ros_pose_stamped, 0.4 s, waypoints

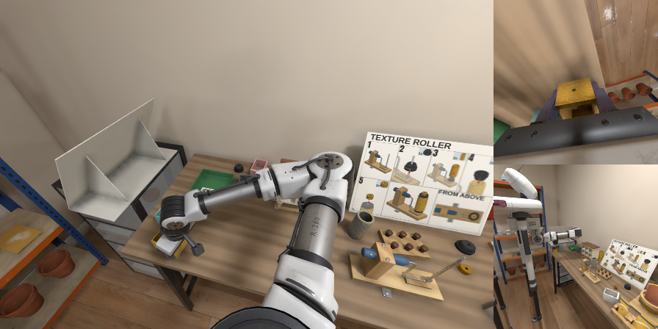R 513 281 19, 6 25 -97, -97 25 0, 56. Base. Camera 253 14 620, 75 12 -65, 16 -99 0
pose: {position: {x: 0.5129, y: 0.2814, z: 0.0191}, orientation: {x: -0.609, y: 0.783, z: 0.079, w: 0.102}}
gripper: {position: 0.0562}
base: {forward: 0.0000, left: 0.0000, turn_left: 0.000}

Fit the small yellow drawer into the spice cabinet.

pose: {position: {x: 0.5120, y: 0.2814, z: 0.0499}, orientation: {x: -0.609, y: 0.783, z: 0.079, w: 0.102}}
gripper: {position: 0.0463}
base: {forward: -0.0001, left: -0.0001, turn_left: 0.000}
